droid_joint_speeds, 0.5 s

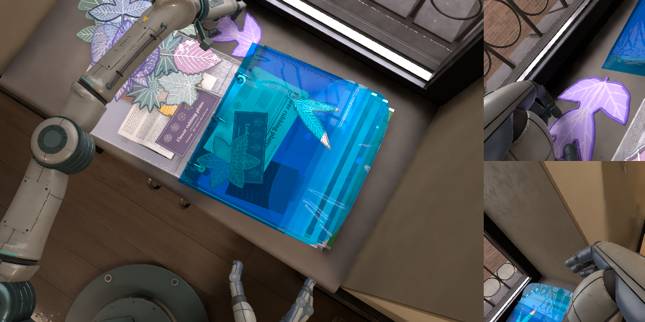R joints 144 38 71 127 40 76 -30, 503 40 1085, 57 73 -38, 77 -63 -7, 93, tips 15 -10 122, 21 103 119, 4 105 123, -13 105 119, -28 101 98. L joints 88 51 95 27 -69 -64 4, 679 583 803, 0 1 -100, -98 -21 0, 18, tips 16 -20 106, 17 -74 105, 7 -32 70, -8 -28 64, -17 -31 56. Torso joints 642. Camera 474 90 1821, 9 18 -98, 89 -46 0

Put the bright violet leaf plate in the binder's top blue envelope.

[0.00, 0.00, 0.00, 0.00, 0.00, 0.00, 0.00, 0.00, 0.000, 0.000, 0.000, 0.000, 0.000, 0.000, 0.000, 0.000, 0.000, 0.000, 0.000, 0.000, 0.000, 0.000, 0.000, 0.04, 0.01, 0.00, 0.00, 0.01, -0.04, 0.00, 0.91, 0.000, 0.000, 0.000, 0.000, 0.000, 0.000, 0.000, 0.000, 0.000, 0.000, 0.000, 0.000, 0.000, 0.000, 0.000, 0.000]
